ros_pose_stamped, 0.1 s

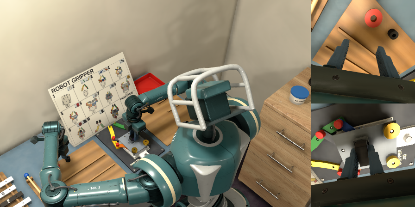R 420 -3 67, 0 0 -100, -100 0 0, 19. L 491 339 100, 0 0 -100, 47 -88 0, 52. Base. Camera -429 694 1386, 51 -49 -71, -67 -74 3
right_pose: {position: {x: 0.4201, y: -0.0031, z: 0.0673}, orientation: {x: 0.708, y: -0.706, z: 0.001, w: 0.000}}
right_gripper: {position: 0.0191}
left_pose: {position: {x: 0.4909, y: 0.3390, z: 0.0995}, orientation: {x: -0.970, y: -0.244, z: 0.002, w: 0.001}}
left_gripper: {position: 0.0523}
base: {forward: 0.0000, left: 0.0000, turn_left: 0.000}

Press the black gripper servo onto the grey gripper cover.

right_pose: {position: {x: 0.4211, y: -0.0026, z: 0.0623}, orientation: {x: 0.709, y: -0.706, z: 0.001, w: 0.000}}
right_gripper: {position: 0.0100}
left_pose: {position: {x: 0.5173, y: 0.3424, z: 0.0771}, orientation: {x: -0.982, y: -0.187, z: 0.002, w: 0.001}}
base: {forward: 0.0000, left: 0.0002, turn_left: 0.000}
